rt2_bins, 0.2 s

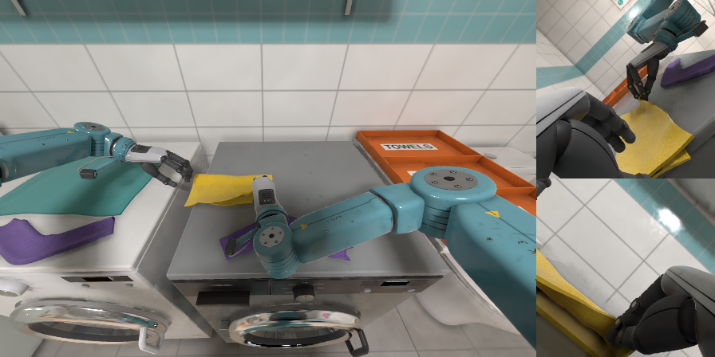R 568 21 31, 67 7 -74, 74 7 67, 0, tips 13 46 124, 21 44 124, 2 50 127. L 603 256 53, 0 -47 -88, 0 88 -47, 37, tips 15 -21 124, 21 -73 126, 4 -73 125. Base. Head 0 40. Camera 211 0 391, 76 0 -65, 0 -100 0

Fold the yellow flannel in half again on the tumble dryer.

0 128 128 128 128 128 128 255 128 128 128 128 128 128 128 128 128 130 125 127 128 128 131 156 128 128 128 128 128 128 128 128 128 128 128 128 128 128
